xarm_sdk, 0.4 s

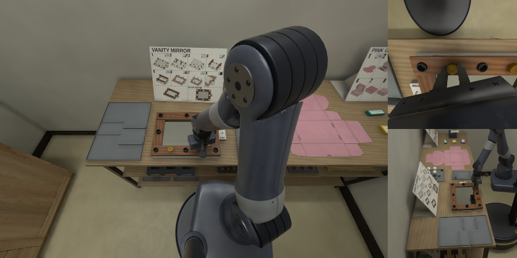R 309 194 857, 0 0 -100, -47 88 0, 25. Base. Camera 9 168 1515, 52 10 -85, 20 -98 0
arm.set_servo_cartesian([309.0, 194.3, 857.0, 180.0, 0.0, -151.6])
arm.set_gripper_position(193)
base.move(0.0, 0.0, 0.0)

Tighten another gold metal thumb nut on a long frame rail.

arm.set_servo_cartesian([308.7, 193.9, 857.5, 180.0, 0.0, -203.5])
arm.set_gripper_position(100)
base.move(0.1, -0.2, 0.0)
